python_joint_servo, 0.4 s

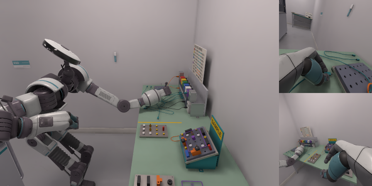R joints 118 117 -69 110 148 -73 -5, 398 -534 407, -6 70 -71, 97 21 13, 13, tips 22 34 153, 23 81 155, 8 54 93. L joints 81 2 29 57 -79 -109 150, 774 606 21, 10 74 -67, 100 -9 5, 0, tips 22 -44 153, 24 -72 155, 9 -54 81. Torso joints 392. Base. Camera 743 -1072 786, -9 91 -40, 100 8 -4
right.servo_j([2.068, 2.050, -1.196, 1.926, 2.591, -1.274, -0.080])
right.gripper.move(0.013)
right.move_thumb(0.022, 0.034, 0.153)
right.move_index(0.023, 0.081, 0.155)
right.move_middle(0.008, 0.054, 0.093)
left.servo_j([1.405, 0.026, 0.499, 1.003, -1.384, -1.895, 2.626])
left.gripper.move(0.000)
left.move_thumb(0.022, -0.044, 0.153)
left.move_index(0.024, -0.072, 0.155)
left.move_middle(0.009, -0.054, 0.081)
torso.move(0.392)
base.move(0.000, 0.000, 0.000)

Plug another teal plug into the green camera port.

right.servo_j([2.068, 2.051, -1.196, 1.927, 2.591, -1.273, -0.080])
left.servo_j([1.407, -0.008, 0.428, 1.160, -1.417, -1.916, 2.436])
left.move_thumb(0.023, -0.050, 0.151)
left.move_index(0.025, -0.066, 0.153)
left.move_middle(0.009, -0.056, 0.079)
